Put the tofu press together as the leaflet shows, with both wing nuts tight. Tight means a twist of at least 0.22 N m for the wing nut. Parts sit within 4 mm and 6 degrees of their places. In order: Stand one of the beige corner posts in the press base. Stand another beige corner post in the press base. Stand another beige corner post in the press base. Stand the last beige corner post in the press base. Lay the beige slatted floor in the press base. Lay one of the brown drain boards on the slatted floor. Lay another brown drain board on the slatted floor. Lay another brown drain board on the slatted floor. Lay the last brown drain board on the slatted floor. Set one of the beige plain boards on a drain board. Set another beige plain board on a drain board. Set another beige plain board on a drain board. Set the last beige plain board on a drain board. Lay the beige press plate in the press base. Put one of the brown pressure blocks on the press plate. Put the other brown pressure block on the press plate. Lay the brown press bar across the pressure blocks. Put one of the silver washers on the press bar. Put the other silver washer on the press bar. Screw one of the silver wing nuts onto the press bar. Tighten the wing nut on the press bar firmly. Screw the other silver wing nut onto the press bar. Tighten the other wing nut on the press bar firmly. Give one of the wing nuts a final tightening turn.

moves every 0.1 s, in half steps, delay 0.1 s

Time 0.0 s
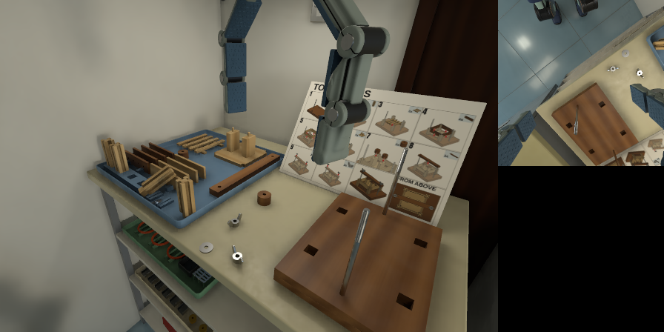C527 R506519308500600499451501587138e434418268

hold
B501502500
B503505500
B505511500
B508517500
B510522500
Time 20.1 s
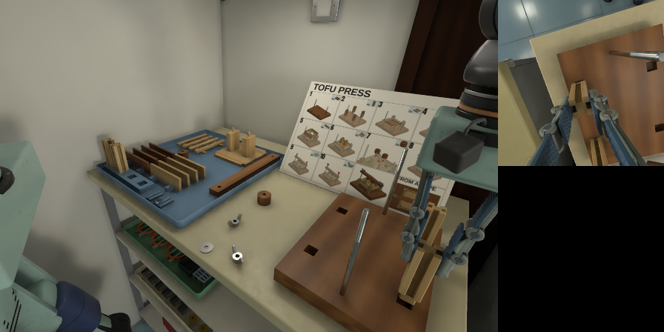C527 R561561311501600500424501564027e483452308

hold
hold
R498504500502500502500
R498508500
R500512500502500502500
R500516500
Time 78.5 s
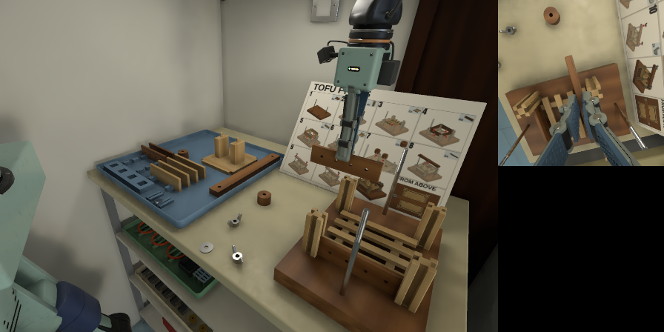C527 R552547361499600500564500577007e469446342

R595508457
R572520468502500496500
R547528479
R521520491
R506510500
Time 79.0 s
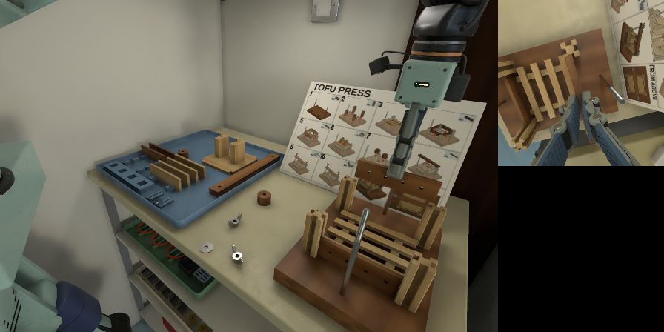C527 R571551352500600501564499577007e485463336

R500504502
hold
hold
R500498500
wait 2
R500502502498502502500
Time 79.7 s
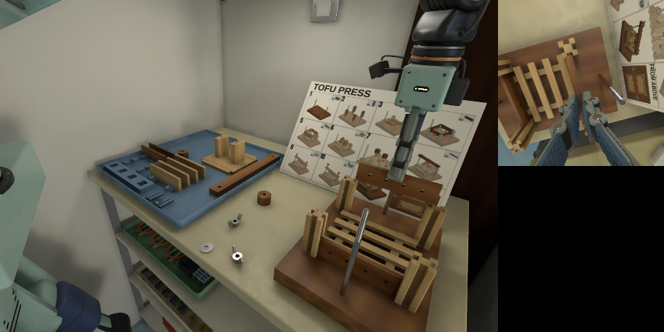C527 R572552352501600501564499577007e485464336

R498506504498502504500
R498510504498500504500
R500508502
R500508500
R498514500
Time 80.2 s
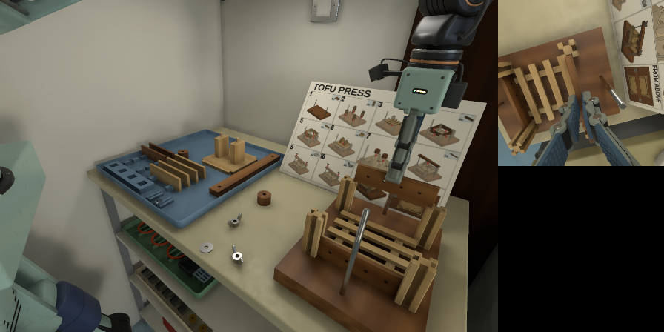C527 R571553353499600499564501577007e486467337

R498532498
R500550498
R500560498
R500562498
R500556498
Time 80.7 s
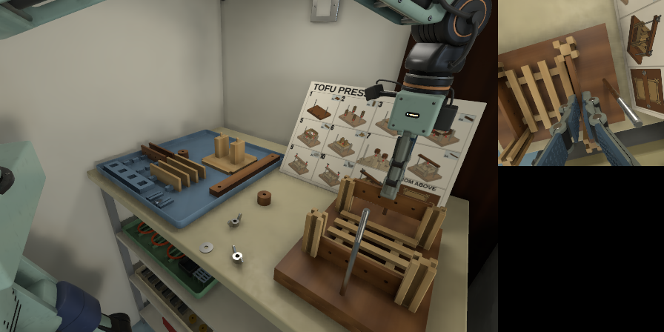C527 R571564352498600500564501577007e488470338

R500548498
R500530498
R502514498
hold
R500502498
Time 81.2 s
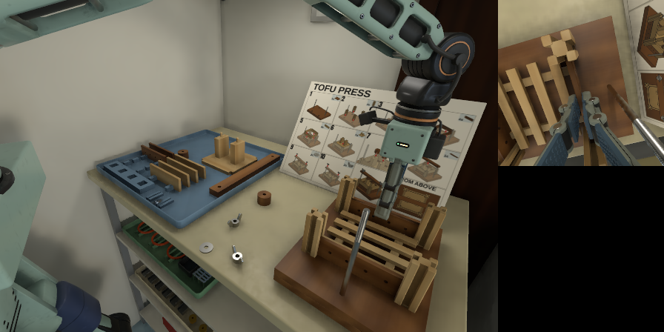C527 R571574352499600500564501577007e489475338

hold
hold
R502502498500500500515
R502502498500500500513
hold
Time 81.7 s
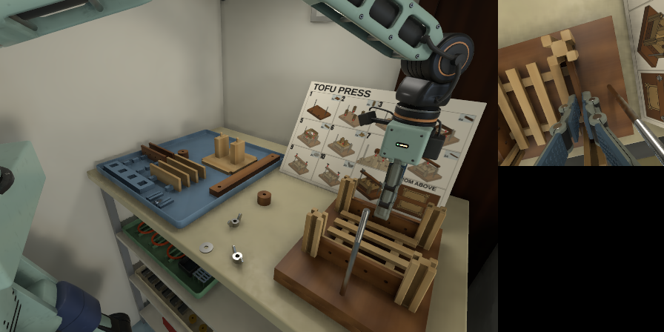C527 R571574352499600500564501577008e489475338

hold
hold
hold
R498470502
R492438504
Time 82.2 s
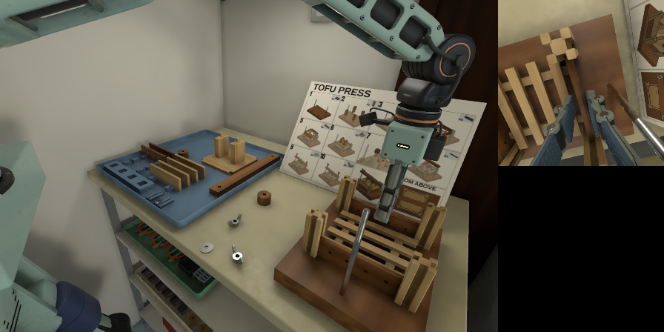C527 R571574352499600500564501577020e489475338

R479416513500500500503
R465416522
R446428537
R427444548500500502496
R417464555
